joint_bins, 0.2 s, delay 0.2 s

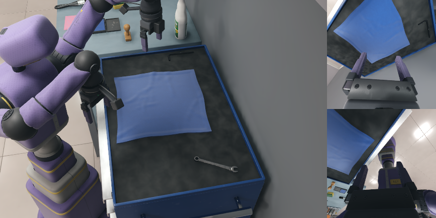R joints 122 5 -76 76 -67 111 -102, 326 37 184, 0 0 -100, 0 -100 0, 68. L joints -5 133 27 73 130 -110 5, 307 334 237, 0 0 -100, 0 100 0, 68. Torso joints 341. Camera 856 -389 906, -39 55 -74, 83 56 -1

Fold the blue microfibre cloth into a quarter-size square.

133 125 108 128 135 110 151 180 179 107 93 173 128 138 102 217 128
